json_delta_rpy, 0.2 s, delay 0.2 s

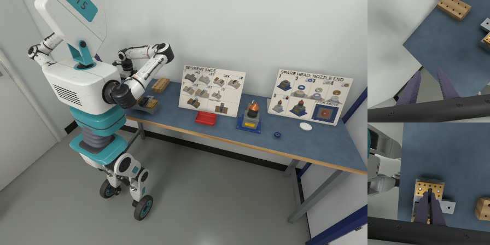R 347 19 127, 0 0 -100, 99 17 0, 6. L 384 330 285, 42 0 -91, -45 -87 -21, 44. Base. Camera -410 -799 779, 65 36 -67, 48 -88 0

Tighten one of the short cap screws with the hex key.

{"right": {"position": {"x": 0.3, "y": 2.2, "z": -0.1}, "grip": 0.00}}
